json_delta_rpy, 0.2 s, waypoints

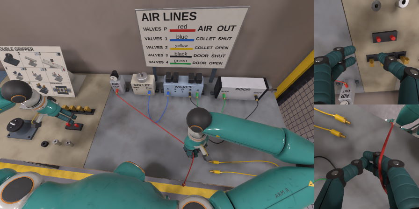R 274 -253 99, -14 -8 -99, -47 88 0, 0, tips 0 -4 144, 12 2 146, -12 2 146. L 348 321 164, 10 -1 -99, 16 99 1, 40, tips 0 29 145, 12 -28 147, -12 -28 146. Base. Camera 106 -171 732, 51 14 -85, 13 -99 -8

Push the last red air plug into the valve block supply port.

{"right": {"position": {"x": 0.4, "y": 0.8, "z": 5.0}, "rotation": {"roll": 0.1, "pitch": 0.0, "yaw": 0.0}, "thumb": {"thumb_x": 0.0, "thumb_y": 10.6, "thumb_z": -5.7}, "index": {"index_x": 0.0, "index_y": -8.3, "index_z": -4.0}, "middle": {"middle_x": 0.0, "middle_y": -8.3, "middle_z": -4.0}}, "left": {"position": {"x": -0.1, "y": -0.1, "z": 0.1}, "rotation": {"roll": -0.1, "pitch": -0.1, "yaw": 0.0}, "grip": 0.31, "thumb": {"thumb_x": 0.0, "thumb_y": 0.1, "thumb_z": 0.0}, "index": {"index_x": 0.0, "index_y": -0.5, "index_z": -0.1}, "middle": {"middle_x": 0.0, "middle_y": 0.4, "middle_z": -0.1}}}
